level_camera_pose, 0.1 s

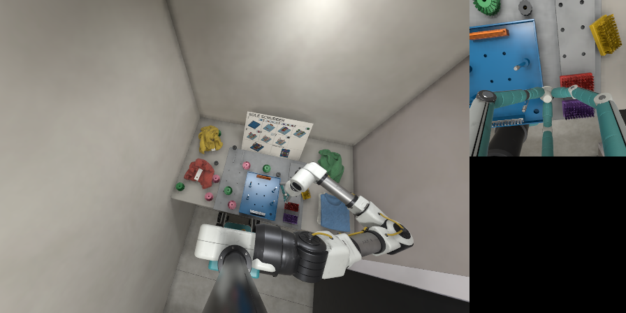R 289 1081 233, 0 100 1, 65 0 -76, 12, tips 0 -12 198, 9 8 200, -11 6 199. Base. Camera 2030, 0 92 40, 100 1 0
R572770308500600501565500424012t500500500i500500500m500500500 B500500500

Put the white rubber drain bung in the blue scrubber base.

R563770296500600500565500424014t500520492i475484487m525486488
